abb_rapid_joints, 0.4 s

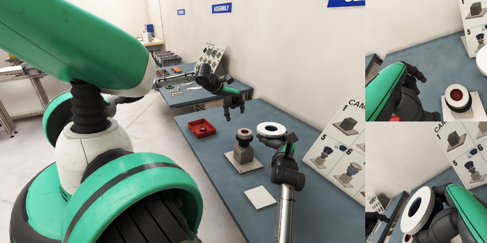R joints 23 33 -19 113 52 -31 78, 580 -79 187, 28 95 -11, 95 -29 -9, 68, tips 17 13 124, 25 89 126, 4 103 125, -12 103 122, -28 101 104. L joints 93 43 -74 103 60 -72 66, 588 79 213, 5 -24 -97, -100 -1 -4, 44, tips 15 -6 125, 14 -87 125, 7 -43 74, -10 -40 65, -22 -40 58. Torso joints 219. Base. Camera 18 -399 596, 47 73 -49, 81 -58 -8
T_ROB_R: MoveAbsJ [23.5,33.5,-18.7,112.9,51.8,-31.1,78.4], vmax, fine, tool0;
T_ROB_R: g_MoveTo 68.0;
T_ROB_R: Set_thumb [17.4,12.9,124.5];
T_ROB_R: Set_index [25.1,88.8,126.3];
T_ROB_R: Set_middle [4.0,102.9,125.3];
T_ROB_R: Set_ring [-12.5,103.2,121.7];
T_ROB_R: Set_little [-27.6,100.7,104.3];
T_ROB_L: MoveAbsJ [93.4,43.1,-74.0,103.3,60.3,-72.5,65.7], vmax, fine, tool0;
T_ROB_L: g_MoveTo 44.4;
T_ROB_L: Set_thumb [15.2,-5.9,124.6];
T_ROB_L: Set_index [14.5,-87.3,125.5];
T_ROB_L: Set_middle [6.7,-43.4,73.7];
T_ROB_L: Set_ring [-9.8,-40.4,64.8];
T_ROB_L: Set_little [-21.8,-39.7,57.7];
Set_torso [219.4];
Set_base [0.0,0.0,0.0];

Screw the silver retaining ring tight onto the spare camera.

T_ROB_R: MoveAbsJ [22.4,13.7,-22.7,112.3,24.7,-35.6,87.7], vmax, fine, tool0;
T_ROB_R: g_MoveTo 53.2;
T_ROB_R: Set_thumb [21.7,42.8,118.2];
T_ROB_R: Set_index [22.7,65.0,125.0];
T_ROB_R: Set_middle [4.0,102.6,125.3];
T_ROB_R: Set_ring [-12.5,103.1,121.7];
T_ROB_R: Set_little [-27.8,102.2,103.9];
T_ROB_L: MoveAbsJ [90.2,52.6,-69.3,108.4,59.5,-70.2,78.1], vmax, fine, tool0;
T_ROB_L: g_MoveTo 44.1;
T_ROB_L: Set_thumb [15.5,-5.7,124.5];
T_ROB_L: Set_index [14.5,-87.1,125.5];
T_ROB_L: Set_middle [6.7,-43.6,74.1];
T_ROB_L: Set_ring [-9.9,-40.5,65.7];
T_ROB_L: Set_little [-20.9,-39.7,59.4];
Set_base [-0.1,0.1,0.0];
